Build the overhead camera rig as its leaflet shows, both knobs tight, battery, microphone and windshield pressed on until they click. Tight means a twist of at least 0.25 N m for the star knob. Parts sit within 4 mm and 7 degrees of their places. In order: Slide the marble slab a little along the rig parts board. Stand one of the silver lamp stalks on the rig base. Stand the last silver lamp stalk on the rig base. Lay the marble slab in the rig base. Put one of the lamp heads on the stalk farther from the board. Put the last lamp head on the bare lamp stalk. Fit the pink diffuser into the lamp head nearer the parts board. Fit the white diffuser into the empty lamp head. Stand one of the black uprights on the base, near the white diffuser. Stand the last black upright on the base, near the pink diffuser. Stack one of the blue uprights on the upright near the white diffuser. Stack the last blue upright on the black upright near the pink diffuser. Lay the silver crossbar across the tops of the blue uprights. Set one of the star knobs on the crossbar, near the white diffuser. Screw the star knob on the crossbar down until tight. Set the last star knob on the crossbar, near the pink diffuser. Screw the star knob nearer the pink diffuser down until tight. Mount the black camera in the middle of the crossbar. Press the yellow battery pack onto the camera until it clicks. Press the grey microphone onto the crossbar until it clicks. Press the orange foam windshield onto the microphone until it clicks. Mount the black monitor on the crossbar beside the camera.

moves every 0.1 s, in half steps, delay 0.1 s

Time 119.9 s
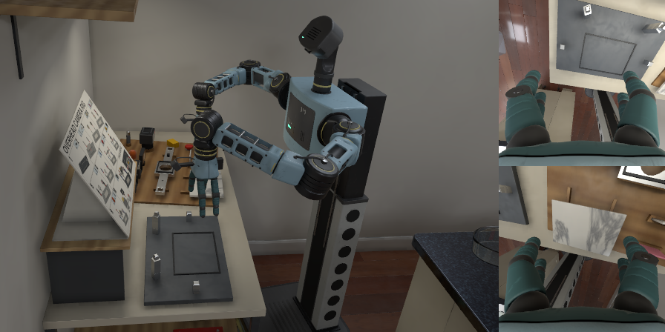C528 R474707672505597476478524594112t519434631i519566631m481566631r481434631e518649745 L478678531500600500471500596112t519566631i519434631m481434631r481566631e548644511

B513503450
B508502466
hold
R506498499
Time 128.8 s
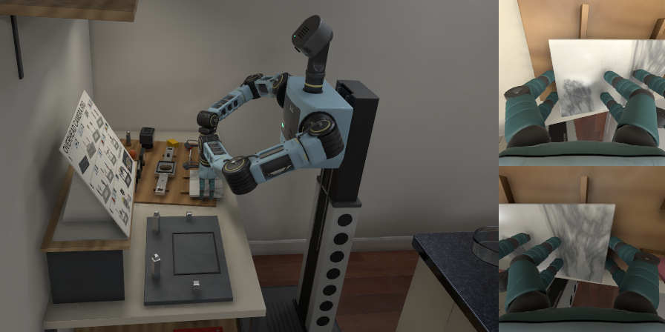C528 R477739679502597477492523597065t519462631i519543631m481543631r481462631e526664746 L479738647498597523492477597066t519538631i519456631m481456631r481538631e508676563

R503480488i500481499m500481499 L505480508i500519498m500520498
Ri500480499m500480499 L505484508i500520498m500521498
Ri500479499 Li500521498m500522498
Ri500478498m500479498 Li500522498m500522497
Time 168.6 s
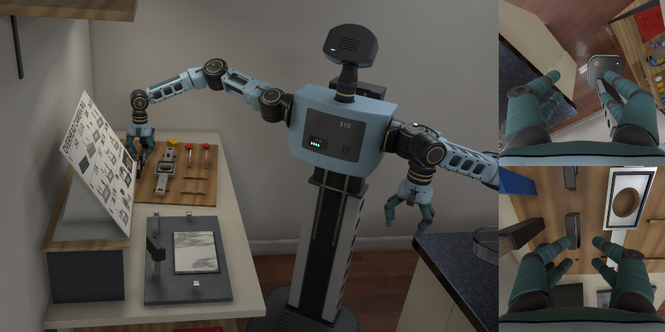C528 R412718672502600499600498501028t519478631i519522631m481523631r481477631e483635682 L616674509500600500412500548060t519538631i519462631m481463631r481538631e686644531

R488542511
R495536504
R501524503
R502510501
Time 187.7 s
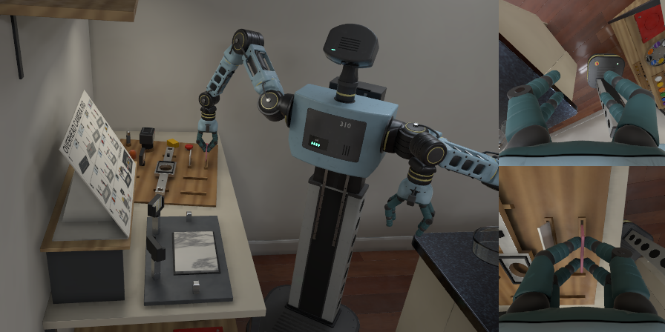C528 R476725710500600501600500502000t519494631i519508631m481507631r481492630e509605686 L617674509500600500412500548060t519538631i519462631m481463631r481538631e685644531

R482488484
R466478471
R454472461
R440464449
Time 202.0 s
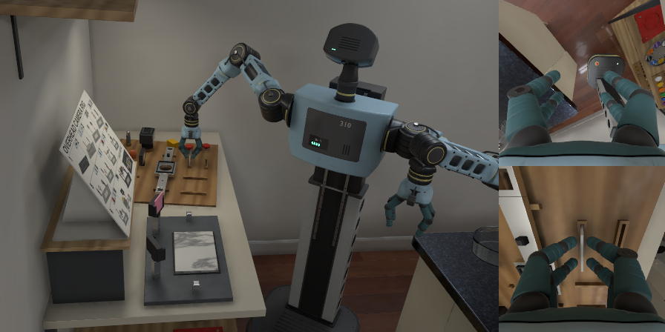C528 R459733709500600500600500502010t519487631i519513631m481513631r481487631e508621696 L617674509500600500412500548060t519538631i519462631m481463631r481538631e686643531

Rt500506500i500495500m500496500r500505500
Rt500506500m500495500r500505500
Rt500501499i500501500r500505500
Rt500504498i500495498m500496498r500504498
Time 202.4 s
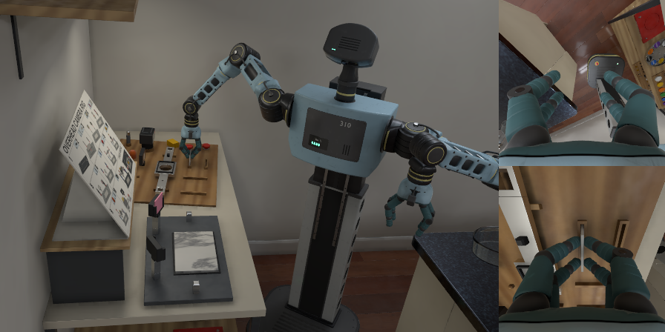C528 R459733709500600500600500502001t519492632i519510632m481510631r481491631e508621696 L617674509500600500412500548060t519538631i519462631m481463631r481538631e686643531

Rt500508496i500487494m500489495r500511495
Rt500513494i500480490m500483491r500517491
Rt500513493i500479489m500482490r500518490
hold
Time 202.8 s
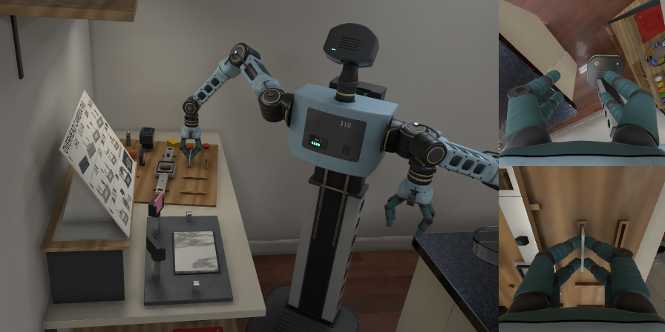C528 R459733709500600500600500502000t519494631i519509631m481508631r481493631e508621696 L617674509500600500412500548060t519538631i519462631m481463631r481538631e686643531

Rt500512494
Ri500480490
Re515512510
Re523520515
R502492501
R502480501
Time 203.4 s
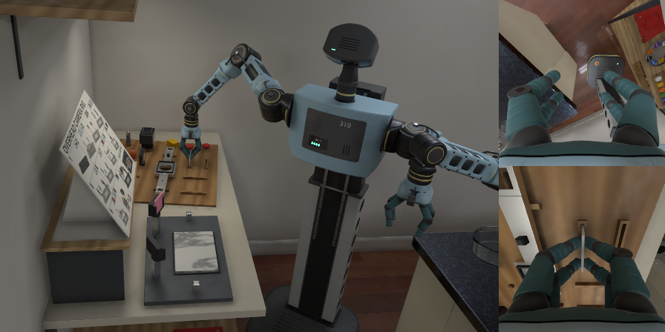C528 R459733709500600500600500502000t519494631i519509631m481508630r481493631e510623697 L617674509500600500412500548060t519538631i519462631m481463631r481538631e686644531

R502468501
R502460501
R498458499
R495458497e516484498
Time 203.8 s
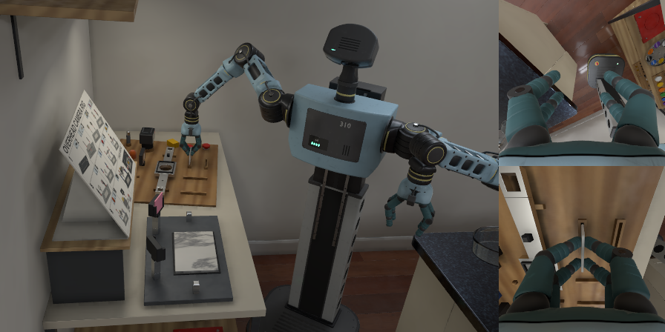C528 R459729709500600500600500502000t519494631i519509631m481508630r481493631e513621697 L617674509500600500412500548060t519538631i519462631m481463631r481538631e685644530

R479462489
R463466480
R443468470
R425466461
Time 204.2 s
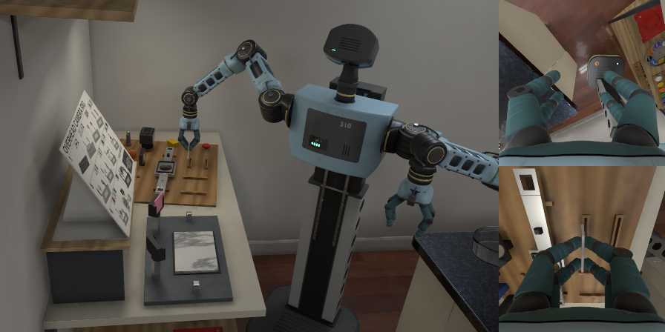C528 R456723708500600500600500502000t519494631i519509631m481508630r481493631e513618696 L617674509500600500412500548060t519538631i519462631m481463631r481538631e685644530

R414464453
R409462450
R411462442
R418462432
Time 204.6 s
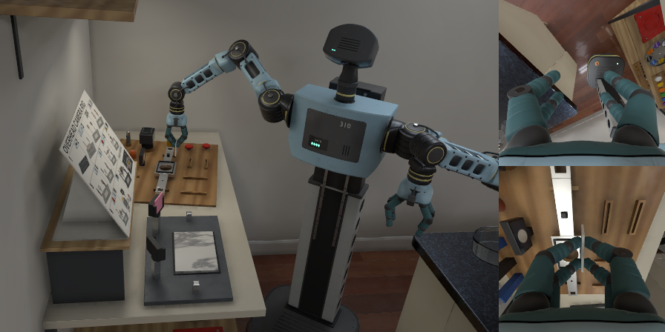C528 R442717701500600500600500502000t519494631i519509631m481508630r481493631e505618693 L617674509500600500412500548060t519538631i519462631m481463631r481538631e685644530

R434462419e458502477
R451464406499496502500
R472468396499492502500
R489470392500488500500
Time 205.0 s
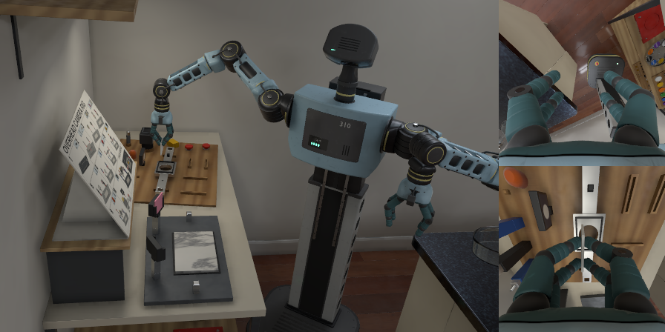C528 R430710687500600500600500503000t519494631i519509631m481508630r481493631e498619689 L616674509500600500412500548060t519538631i519462631m481463631r481538631e685644531

R506472389500486500500
R517476389498486499500
R526478390497486501500
R529480390497488501500e497488491
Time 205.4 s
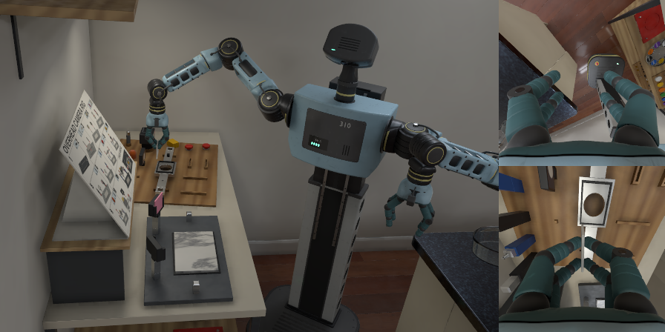C528 R430706669500600501599500510000t519494631i519509631m481508630r481493631e495615685 L616674508500600500412500548060t519538631i519462631m481463631r481538631e685644531

R532480389498488499500t500511495i500480489
R533482390498488499500
R533482390498488499500
R533484390498488499500
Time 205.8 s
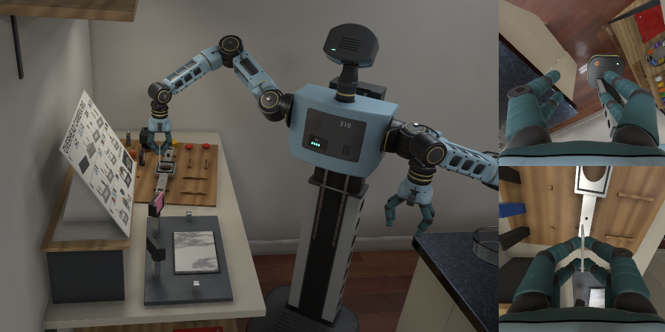C528 R435703650500600501599500517000t519494631i519509631m481508630r481493631e494613683 L617674508500600500412500548060t519538631i519462631m481463631r481538631e686644531

R533482390498488499500
R532482392498488499500
R532482392497488501500
R532482392497488501500
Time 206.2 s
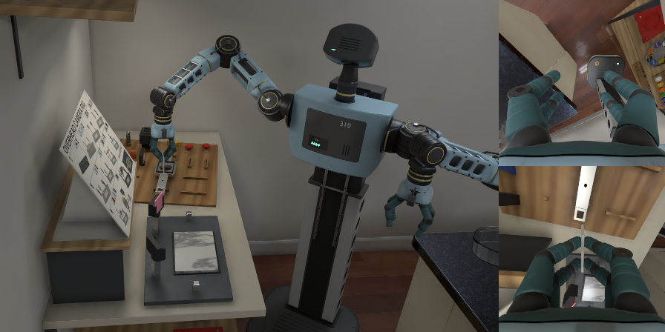C528 R440700631500600501597500524000t519494631i519508631m481508630r481493631e491613679 L616674508500600500412500548060t519538631i519462631m481463631r481538631e686644531

R533484390498488499500
R532484389498486499500e450544470
R531484391500486500500
R531484391499488502500
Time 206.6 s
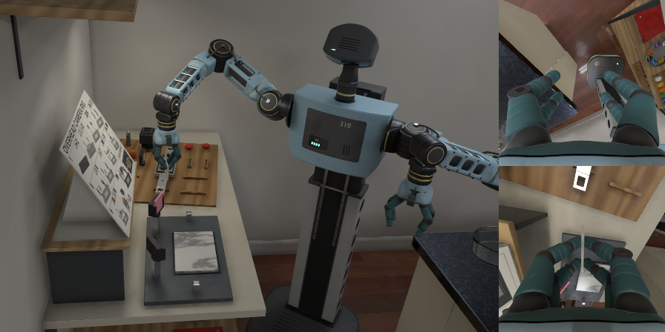C528 R446697613500600501595499531000t519494631i519508631m481508630r481493631e484617674 L617674508500600500412500548060t519538631i519462631m481463631r481538631e686644531

R529486393497488501500
R526488395498488499500
R520492401498490499500e444700425
R515494400498492499500
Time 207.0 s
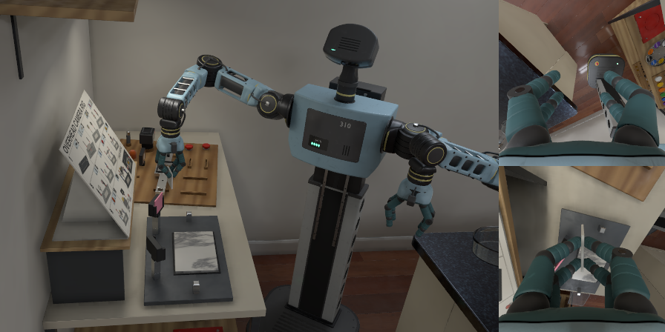C528 R451694594500600501592500539000t519494631i519508631m481508630r481493631e474631666 L617674508500600500412500548060t519538631i519462631m481463631r481538631e686644531

R515496397497492501500e475670377
R515498393500490500500
R515496393501488503500
R514496394501488503500
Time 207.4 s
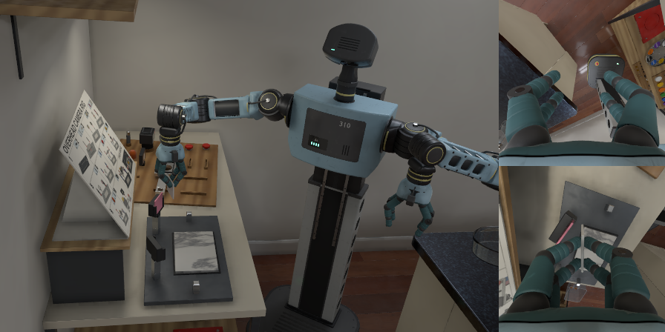C528 R453694577501600500590499543000t519494631i519508631m481508630r481493631e468662649 L616674509500600500412500548060t519538631i519462631m481463631r481538631e686644531

R512498398499488502500
R508502400499490502500
R503504400499490502500
R502504401499490502500
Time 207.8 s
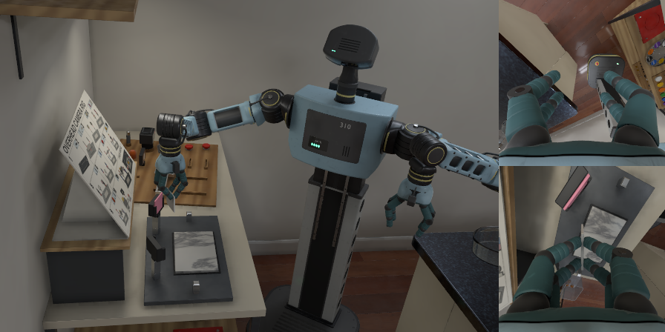C528 R455694559501600501587498549000t519494631i519508631m481508630r481493631e469667629 L617674508500600500412500548060t519538631i519462631m481463631r481538631e686644531

R502504401499490502500
R502502401499490502500
R501502407499490502500
R500502416499492502500
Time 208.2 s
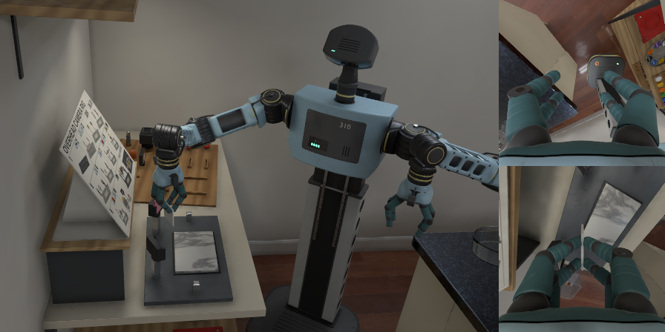C528 R456695542502600502585497553000t519494631i519508631m481508630r481493631e473665612 L617674508500600500412500548060t519538631i519462631m481463631r481538631e686644531

R496504433498494503500
R491504449498496503500
R484506463
R478508471
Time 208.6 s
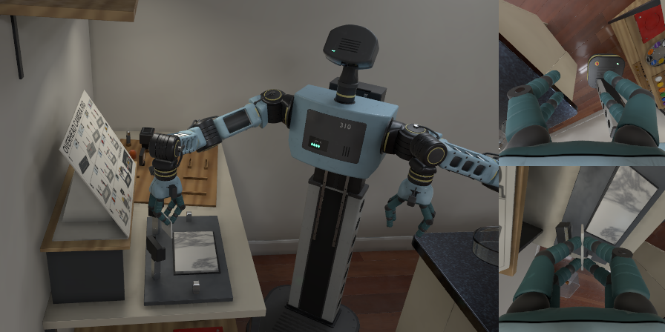C528 R456695530502600502583497556000t519494631i519508630m481508630r481493631e478661599 L617674508500600500412500548060t519538631i519462631m481463631r481538631e686644531

R478510476
R478510479
R481506485
R487502494
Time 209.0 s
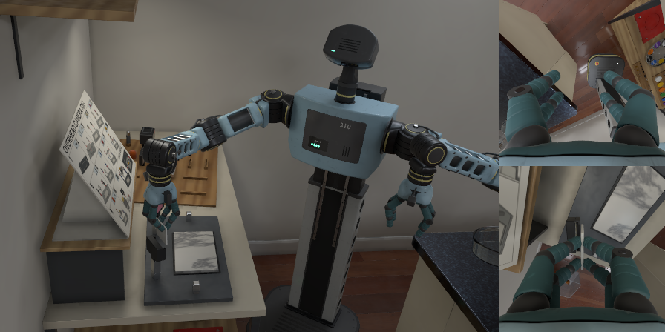C528 R453697524502600502582497557000t519494631i519508630m481508630r481493631e482656593 L617674508500600500412500548060t519538631i519462631m481463631r481538631e686644531

hold
hold
hold
hold
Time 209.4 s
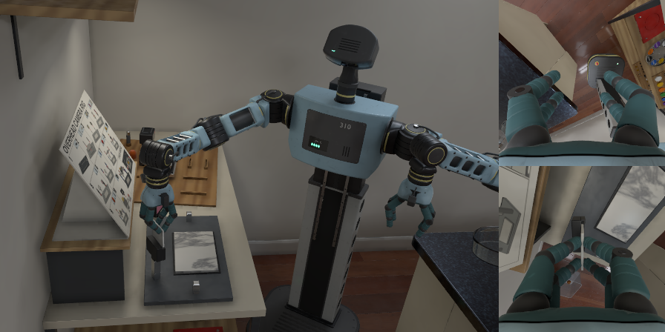C528 R451698523501600501582498557000t519494631i519508630m481508630r481493631e483655591 L617674508500600500412500548060t519538631i519462631m481463631r481538631e686644531

hold
hold
R499500504
hold
hold
R501498506
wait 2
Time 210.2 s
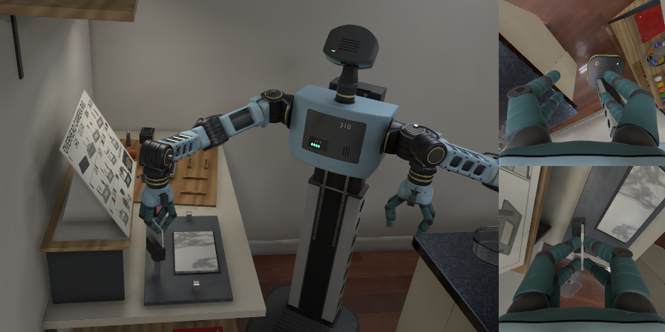C528 R451698523501600501582498557000t519494631i519508630m481508630r481493631e483655591 L617674508500600500412500548060t519538631i519462631m481463631r481538631e686644531

hold
R502502504
R502504504499500502500
R502506504t500510495i500481490r500518490
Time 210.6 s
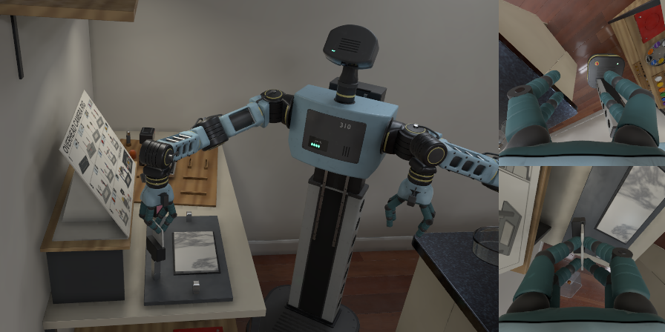C528 R451698524501600501582499557000t519494631i519508630m481508630r481493631e482655592 L617674508500600500412500548060t519538631i519462631m481463631r481538631e686644531

R501508506
R502510504501500503500
R502510504
R502512504
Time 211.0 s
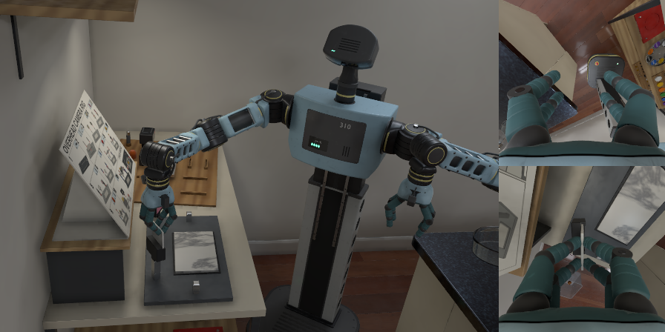C528 R451699524500600501582500557000t519494631i519508630m481508630r481494631e482657593 L617674508500600500412500548060t519538631i519462631m481463631r481538631e686644531

R502512504
R502518504
R501522503
R501524503
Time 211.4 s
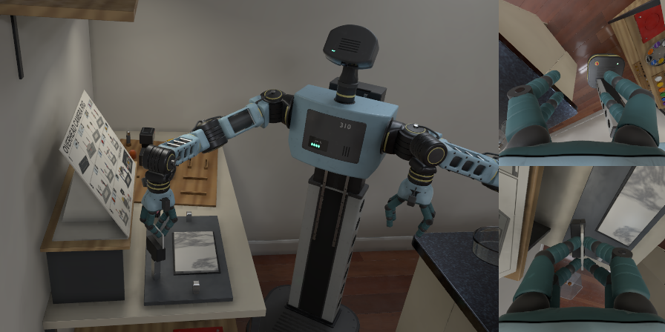C528 R451702524499600501582500557000t519494631i519508630m481508630r481494631e482658593 L617674508500600500412500548060t519538631i519462631m481463631r481538631e686644531

R501524503
R501524503
R501522503
R502516504
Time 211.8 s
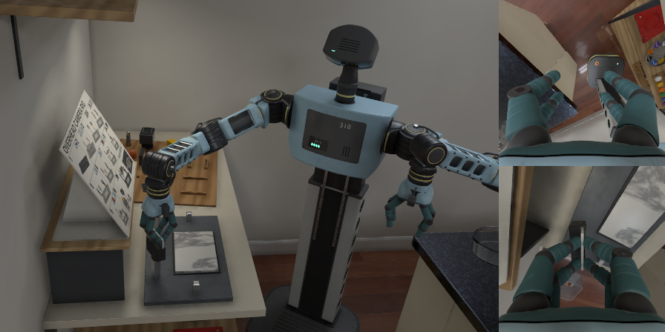C528 R451706524499600501582500557000t519494631i519508630m481508630r481494631e482660593 L617674508500600500412500548060t519538631i519462631m481463631r481538631e686644531

hold
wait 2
Rt500508496i500486493m500487493r500514492
Rt500503499i500495498m500495498r500505498
Rt500499500i500501500m500501500r500499500
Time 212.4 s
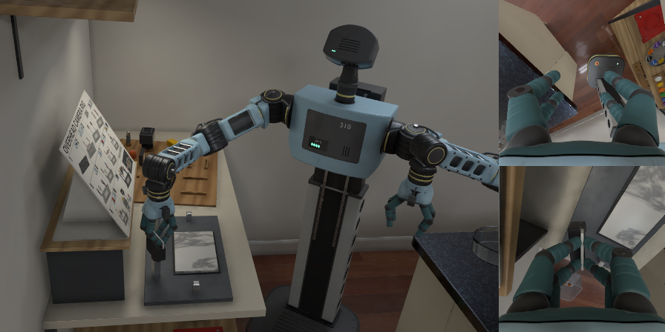C528 R451708524499600501582500557000t519494631i519508630m481508630r481494630e482661593 L617674508500600500412500548060t519538631i519462631m481463631r481538631e686644531

Rt500497500i500503500m500503500r500497500
Rt500495500i500505500m500505500r500495500
Rt500489500i500510500m500510500r500489500
Rt500488500i500508500m500508500r500488500
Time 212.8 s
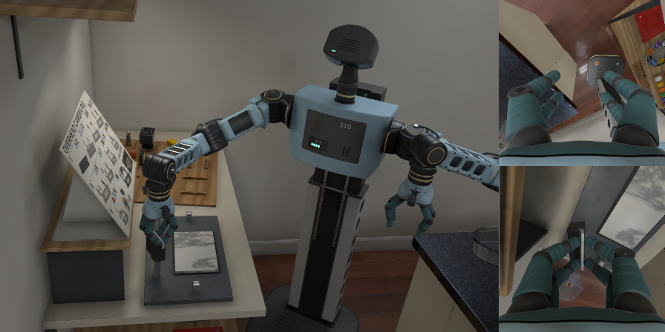C528 R451708524499600501582500557006t519490631i519512631m481512631r481490630e482661593 L617674508500600500412500548060t519538631i519462631m481463631r481538631e686644531

Rt500489500i500505500m500505500r500488500
Rt500496500i500501500r500493500
Rt500501500r500498500
Rt500503500r500502500
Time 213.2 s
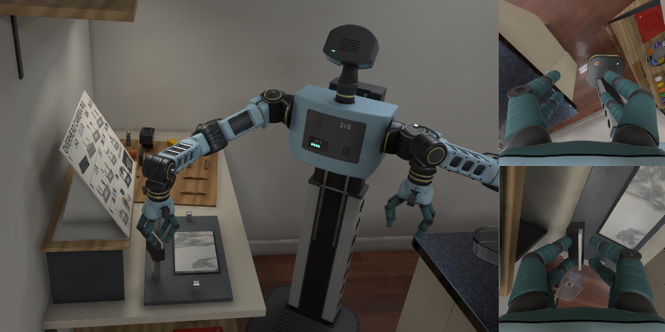C528 R451708524499600501582500557023t519479631i519518631m481518631r481479630e482661593 L617674508500600500412500548060t519538631i519462631m481463631r481538631e686644531

Rt500501500i500498500m500499500r500501500
Rt500505498i500490497m500490497r500509498
Rt500501500i500501500m500500501r500502500
Rt500504499i500495498m500496499r500505499
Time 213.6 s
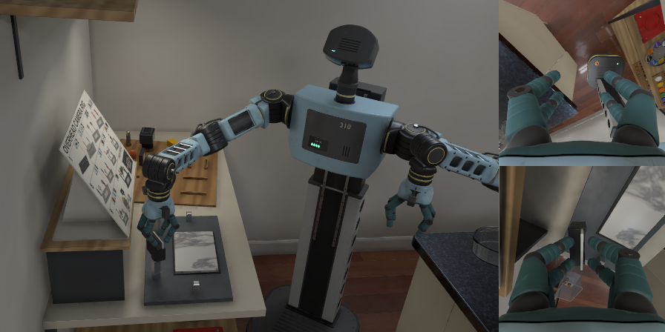C528 R451708524499600501582500557015t519483630i519514630m481514630r481482630e482661593 L617674508500600500412500548060t519538631i519462631m481463631r481538631e686644531

Rt500499501i500505501m500505501r500498501
Rt500499501
hold
Ri500502501m500502501r500499501
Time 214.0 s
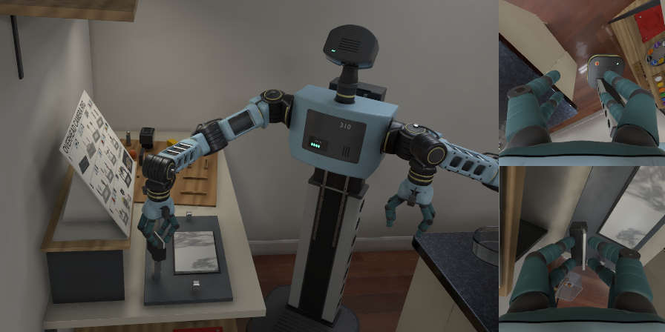C528 R451708524499600501582500557018t519483631i519517630m481517630r481482630e482661593 L617674508500600500412500548060t519538631i519462631m481463631r481538631e686644531

hold
hold
R501488503
R502478504
R504470505
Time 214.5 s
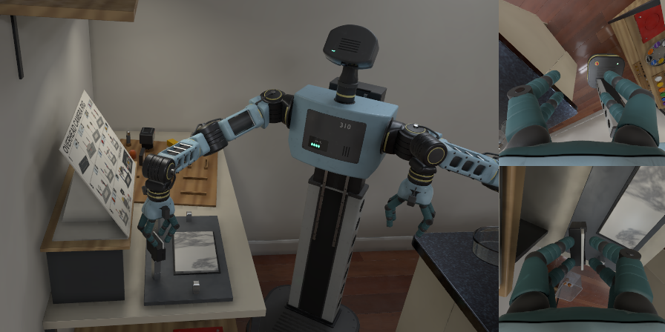C528 R451708524499600501582500557020t519482631i519518631m481518631r481481631e482660593 L617674508500600500412500548060t519538631i519462631m481463631r481538631e686644531

R506468509
R511472519
R517476533
R527482551
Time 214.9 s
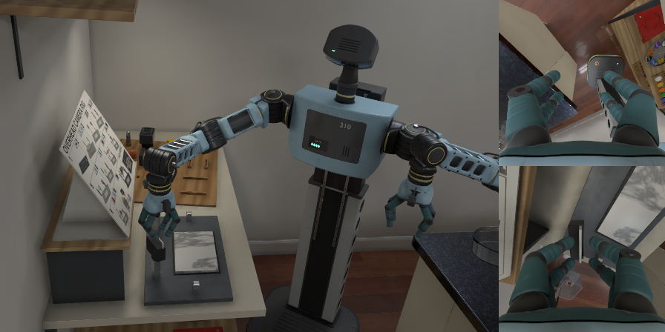C528 R452703525499600501582500557020t519482631i519518631m481518631r481482631e481659595 L617674508500600500412500548060t519538631i519462631m481463631r481538631e686644531

R535484568e465524575
R542486585e457512596
R548484595e453490608
R547486604
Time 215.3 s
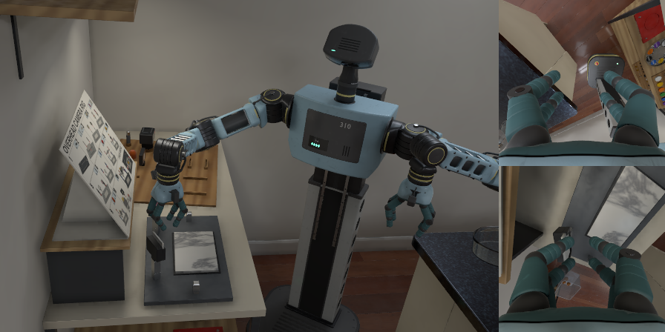C528 R457700534498600500582501557020t519482631i519518631m481518631r481482631e475663607 L617674508500600500412500548060t519538631i519462631m481463631r481538631e686644531

R544486608t500499500i500501500e467482610
R532488612502498497500
R521490614502494497500t500498500i500502500m500501500r500499500
R504490615502490497500
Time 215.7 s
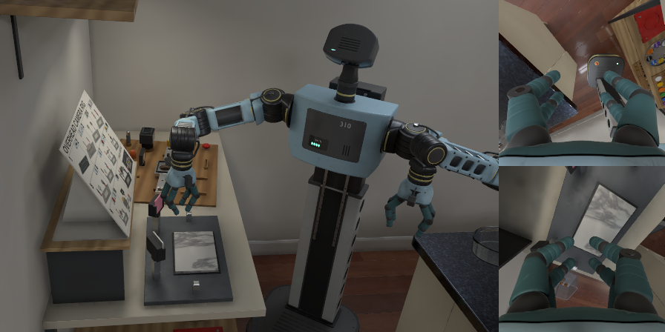C528 R464698552497600500582502557021t519482631i519518631m481518631r481482631e468661626 L617674508500600500412500548060t519538631i519462631m481463631r481538631e686644531

R489492615502488497500t500498500i500502500m500502500r500498500
R479492613502488497500m500502500r500498500
R470494612501488498500t500498500i500502500m500503500r500497500
R468496611501488498500
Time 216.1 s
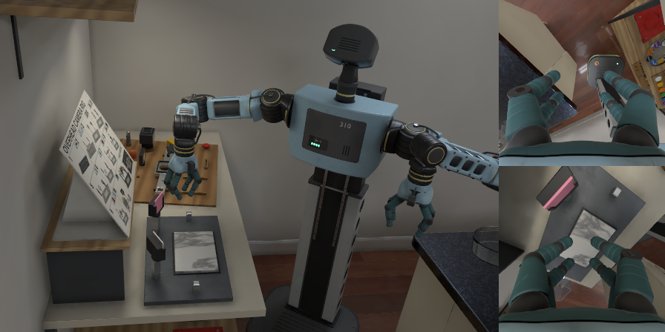C528 R463696570498600500579501562025t519479631i519520631m481520631r481480631e467655646 L617674508500600500412500548060t519538631i519462631m481463631r481538631e686644531

R467496610501486498500t500498500i500502500m500502500r500498500
R467496610501486498500i500502500
R467496610501488498500t500498500i500503500m500502500r500498500
R467496610501488498500i500502500
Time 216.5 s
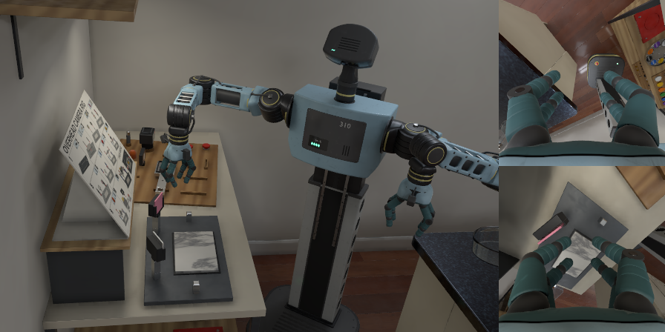C528 R457696589499600500574501568028t519477631i519522631m481522631r481478631e471643664 L617674508500600500412500548060t519538631i519462631m481463631r481538631e686644531

R468496611501488498500t500498500i500502500m500503500r500497500
R468494611500488500500
R467494610500488500500t500497500i500502500m500503500r500497500
R465494609500488500500t500498500i500502500
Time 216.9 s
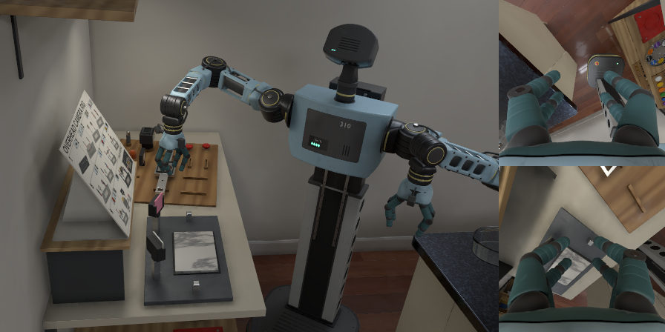C528 R451696605499600500569500572032t519476631i519524631m481524631r481476631e480630677 L617674508500600500412500548060t519538631i519462631m481463631r481538631e686644531

R461496608500486500500t500497500i500503500m500502500r500498500
R453498605500486500500e540484531
R445500598500484500500
R441502586502478504500
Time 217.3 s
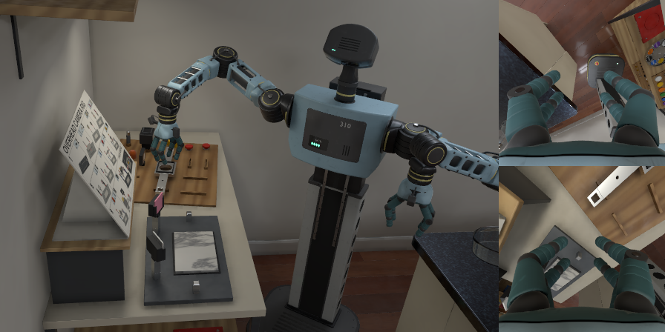C528 R445695623500600499563501577037t519473631i519527631m481527631r481473631e490623684 L617674508500600500412500548060t519538631i519462631m481463631r481538631e686644531

R439504572503472509500
R436504558506466513500
R432506549506462516500
R427508538507460519500
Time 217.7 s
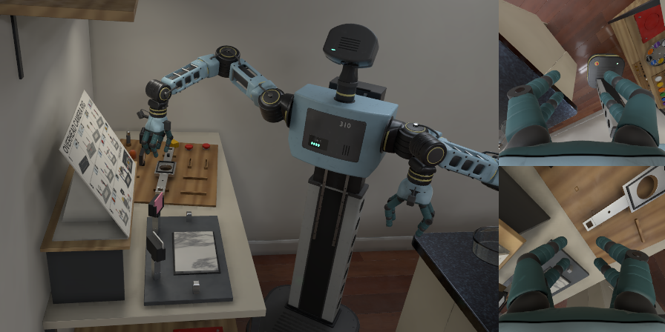C528 R433696638497600500550502586039t519472631i519528631m481527631r481473631e491623686 L616674508500600500412500548060t519538631i519462631m481463631r481538631e686644531

R424512532507458519500
R420514524507458519500
R419514519507460519500
R421514515507460519500
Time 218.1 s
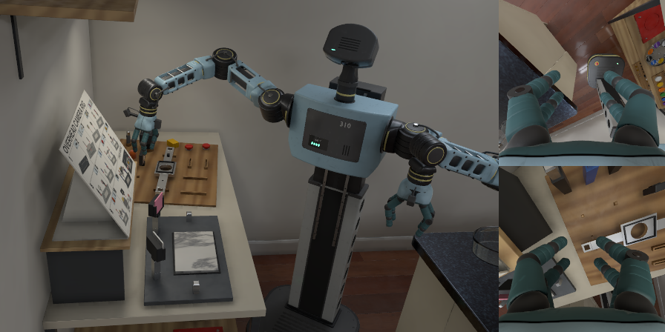C528 R419697644487599501528503596039t519472631i519528631m481527631r481473631e488626684 L616674508500600500412500548060t519538631i519462631m481463631r481538631e686644531

R425514513505462518500
R435514508503466517500
R446514503503472514500
R453516495502482511500
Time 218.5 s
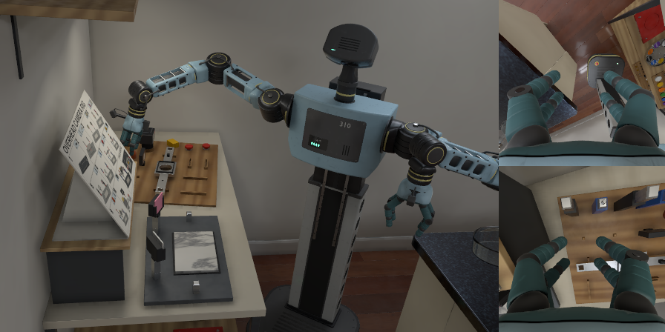C528 R406700646478598500506501600039t519472631i519528631m481527631r481473631e484629681 L616674508500600500412500548060t519538631i519462631m481463631r481538631e686644531

R456520490
R457524482
R460528477
R468526476
